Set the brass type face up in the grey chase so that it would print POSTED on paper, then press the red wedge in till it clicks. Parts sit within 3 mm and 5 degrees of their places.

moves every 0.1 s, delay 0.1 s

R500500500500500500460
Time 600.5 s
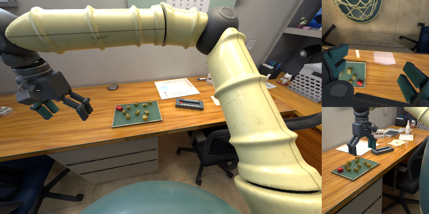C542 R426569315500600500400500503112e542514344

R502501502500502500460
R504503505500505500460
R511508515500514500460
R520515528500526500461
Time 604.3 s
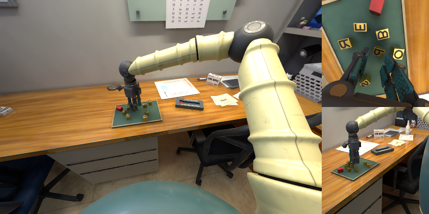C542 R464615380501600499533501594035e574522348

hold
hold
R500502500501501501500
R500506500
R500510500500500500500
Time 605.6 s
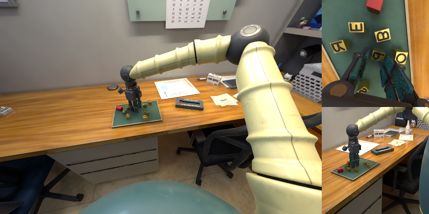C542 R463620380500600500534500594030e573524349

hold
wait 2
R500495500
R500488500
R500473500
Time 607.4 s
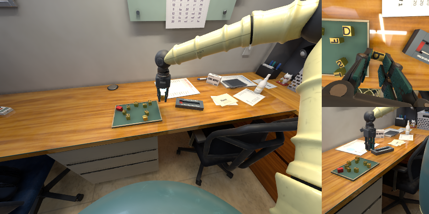C542 R510605386500600500599500485025e603503328

R553499507500545500500
R553499508500545500500
R553499508500545499500
R552499508499545499500
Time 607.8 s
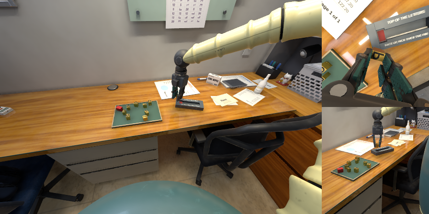C542 R530605389499600500573501431025e613497317

R552499507500545499500
R551500507500544499500
R547502507500540500500
R534510506500529500500
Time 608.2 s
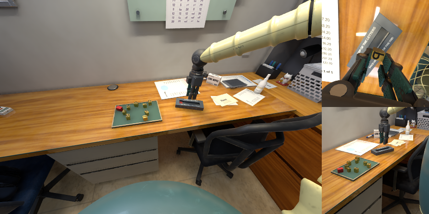C542 R554605392499600500513500401025e619492308

R520518503500517499500
R507516501500508499500
R501509500
hold
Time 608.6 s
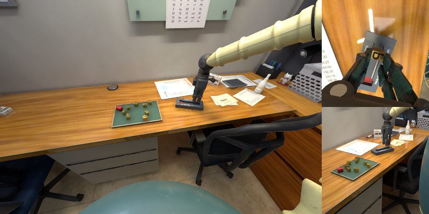C542 R564611394499600500481500402025e620492307

hold
hold
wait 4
R500504499
R501508499
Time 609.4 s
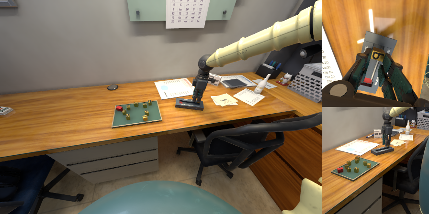C542 R564612394500600500482500402025e620492307

R502511499
R502512499500501499500
R502510499
R501506500500500500500
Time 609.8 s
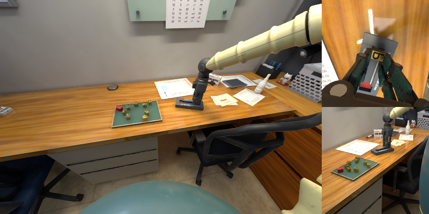C542 R565616394500600500482500402025e620493309

R500503499
R500502499500500500514
R500500499500500500509
R500500500
